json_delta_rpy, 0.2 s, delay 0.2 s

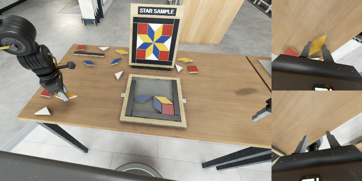R 380 -450 86, 0 1 -100, -39 -92 0, 62. L 410 380 64, 0 0 -100, -86 -52 0, 37. Base. Head 8 52. Camera 124 10 521, 61 9 -79, 14 -99 0

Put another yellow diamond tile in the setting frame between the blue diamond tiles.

{"left": {"position": {"x": 2.0, "y": -32.3, "z": 0.9}, "rotation": {"roll": -0.4, "pitch": -0.1, "yaw": 4.9}, "grip": 0.31}}
